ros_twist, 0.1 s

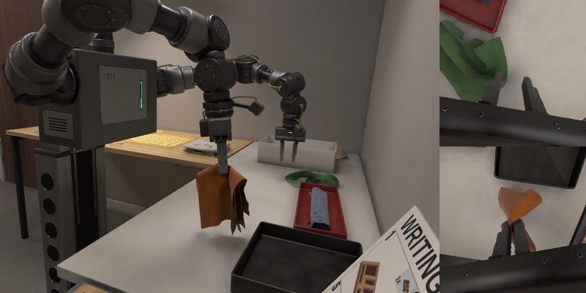R 540 -150 968, 11 6 -99, 38 -92 -1, 8. L 603 371 881, 0 0 -100, -96 -27 0, 34. Base. Camera 776 -754 1161, -37 90 -22, 92 39 5

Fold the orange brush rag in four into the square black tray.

right_twist: {linear: {x: 0.092, y: -0.025, z: 0.005}, angular: {x: 0.13, y: -0.12, z: -0.07}}
right_gripper: {position: 0.005}
left_twist: {linear: {x: 0.000, y: 0.000, z: 0.000}, angular: {x: 0.00, y: 0.00, z: 0.00}}
left_gripper: {position: 0.034}
cmd_vel: {linear: {x: 0.000, y: 0.000}, angular: {z: 0.00}}
